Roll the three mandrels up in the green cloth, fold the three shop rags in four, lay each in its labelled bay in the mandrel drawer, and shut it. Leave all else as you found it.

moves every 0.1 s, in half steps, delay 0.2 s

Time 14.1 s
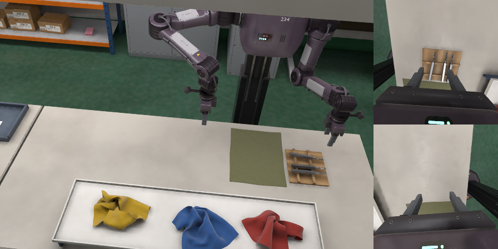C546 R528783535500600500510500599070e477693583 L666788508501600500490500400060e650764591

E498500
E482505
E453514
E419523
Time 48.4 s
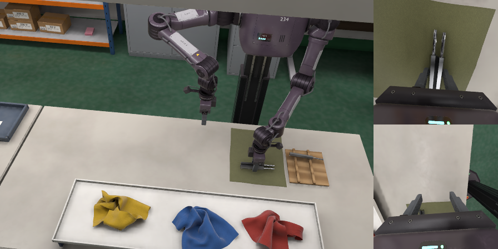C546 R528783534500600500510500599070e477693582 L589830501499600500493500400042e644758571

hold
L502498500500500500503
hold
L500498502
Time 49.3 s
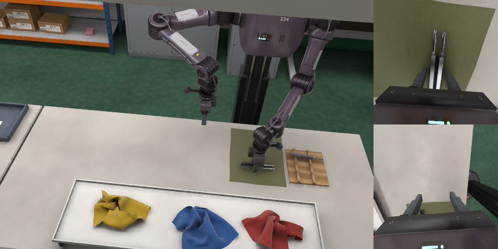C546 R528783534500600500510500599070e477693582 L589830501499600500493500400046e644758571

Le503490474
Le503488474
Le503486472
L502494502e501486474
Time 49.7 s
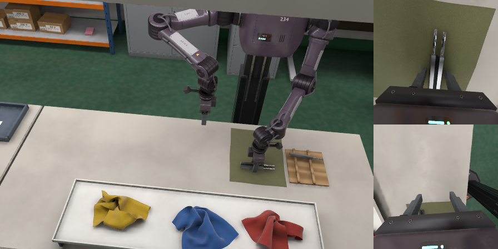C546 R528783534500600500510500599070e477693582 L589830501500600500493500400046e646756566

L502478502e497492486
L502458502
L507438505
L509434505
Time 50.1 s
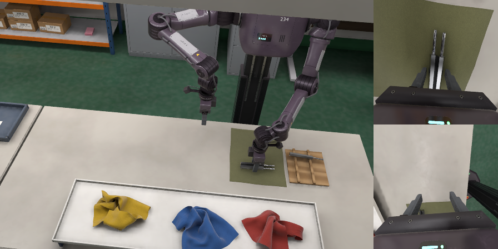C546 R528783534500600500510500599070e477693582 L589826501499600500493500400046e646755565

L508458503e485492489
Le494482464
Le502478460
Le506476459
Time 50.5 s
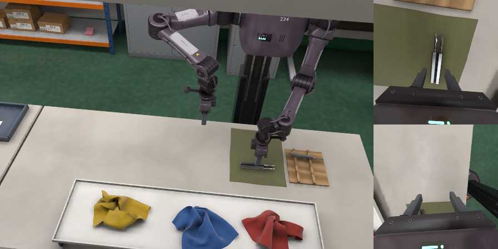C546 R528783535500600500510500599070e477693582 L590817502499600499493499400046e643755564

Le508474457
Le512472455
Le514470454
L502496502e514470456
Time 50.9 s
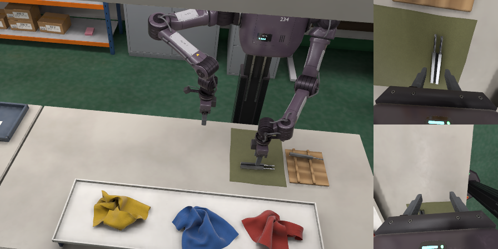C546 R528783534500600500510500600070e477693582 L590817501500600500493500400046e646750556

Le514468458
L502498502e512468461
Le510466463
Le511464465
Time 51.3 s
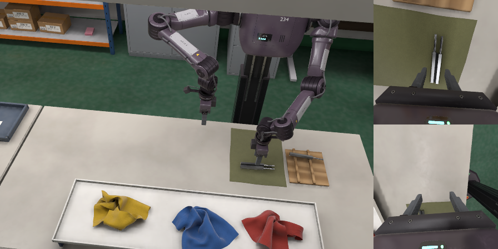C546 R528783534500600500510500599070e477693582 L590817501500600500493500400046e650744548

Le509464465
Le507464467
Le503462468
Le501458470
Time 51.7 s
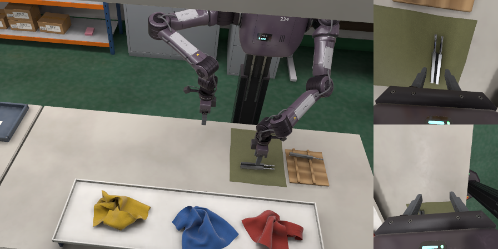C546 R528783534500600500510500599070e477693583 L590817501500600500493500400046e653737541

Le497458472
Le495458472
Le493458475
Le490456477
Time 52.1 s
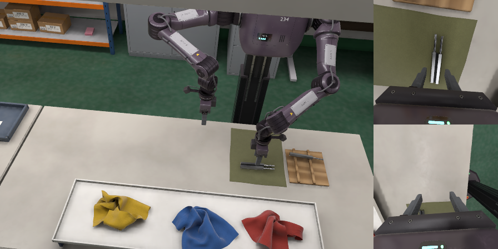C546 R528783534500600500510500599070e477693582 L590817501500600500493500400046e654728534

Le486454479
L508496503e492458481
L529484507500502500500e523470486
L554478513500504500503e553482491
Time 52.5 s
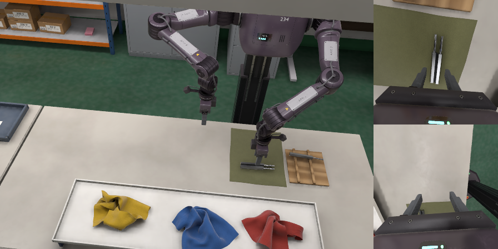C546 R528783534500600500510500599070e477693582 L591817501500600500493500400046e653718530

L572484517500506500500
L580492518500506500500
L582494520
L582496520500504500494
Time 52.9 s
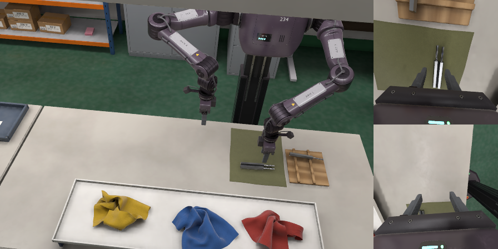C546 R528783534500600500510500600070e477693582 L603814504500600500489500401046e668715529

L582496520500506500500
L585496522502506500493
L586496520502506500500
L586496520500506500500e569480527
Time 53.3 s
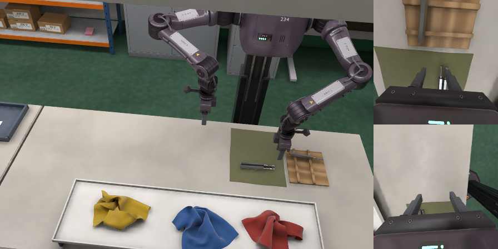C546 R528783534500600500510500599070e477693583 L621813508500600500486499401049e686713533

L586496520500506500500e567478529
L584498518500504500500e562482534
L574508517500504500500
L558520514500504500500
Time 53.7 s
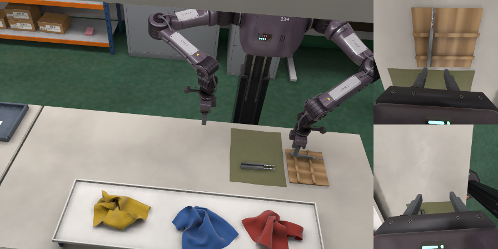C546 R528783534500600500510500599070e477693583 L642812512500600500481500402042e702709540

L531532511500502500503
L509534505
L500522502
hold
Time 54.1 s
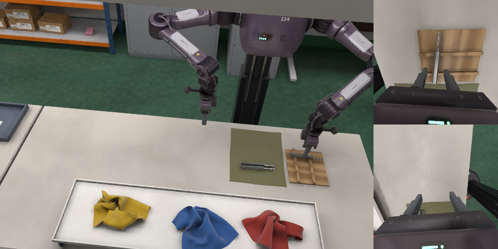C546 R528783534500600500510500599070e477693583 L649818514499600500480500402042e706710544

L500498502500500500495
hold
hold
L500498502500500500505
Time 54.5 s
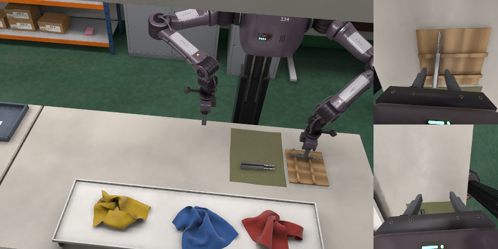C546 R528783534500600500510500599070e477693583 L649819514500600500479500402045e706711544

hold
hold
hold
hold
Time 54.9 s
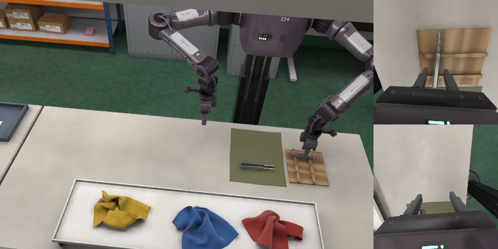C546 R528783534500600500510500599070e477693583 L649819514500600500479500402040e706711544

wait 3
L498504500500500500503
L498510500500500500495
L500516500
L500520500498500500492
L498522500
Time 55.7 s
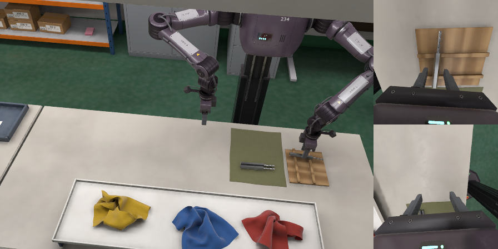C546 R528783534500600500510500599070e477693583 L649822514500600500479500402040e705712544

L498520500
L498514498
L498510500
L500506502
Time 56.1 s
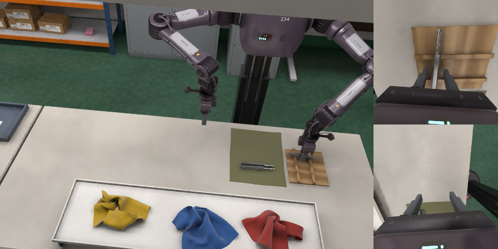C546 R528783534500600500510500599070e477693583 L648826513500600500479500402032e703714543

hold
hold
L502498502500500500494
hold
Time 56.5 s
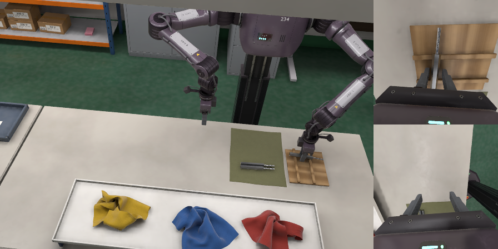C546 R528783534500600500510500599070e477693583 L648827513500600500479500402032e702715543

hold
L500498502500500500495
hold
L500500502500500500496
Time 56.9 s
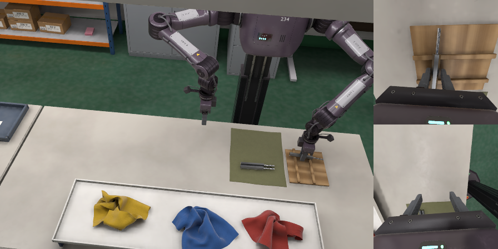C546 R528783534500600500510500599070e477693583 L649827513500600500479500402021e702715543

hold
L500500502500500500493
hold
L500500502500500500491
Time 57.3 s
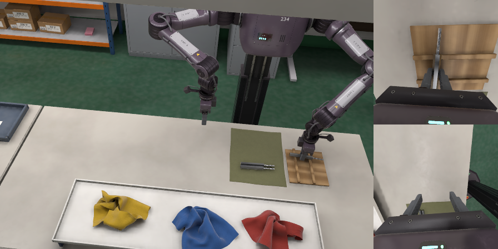C546 R528783534500600500510500599070e477693583 L648827513500600500479500402018e702715543

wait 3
L500492502
L500482502
L500470502
L496464502
L480466498498498500500
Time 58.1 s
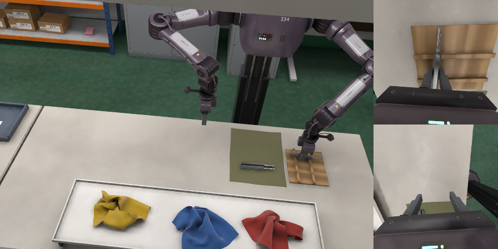C546 R528783534500600500510500599070e477693583 L648825513500600500479500402018e704713543

L463476496500496500500
L445488491500496500500e455504468
L430496487500496500500
L424498487500496500500
